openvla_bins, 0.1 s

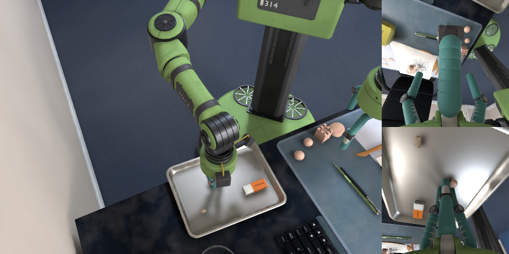R 65 141 895, 3 58 81, -93 -28 23, 9. L 337 8 694, 3 55 83, -93 -29 23, 102. Camera 841, -3 -55 -83

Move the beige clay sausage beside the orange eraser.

129 127 129 128 127 127 22 128 128 128 128 128 128 255
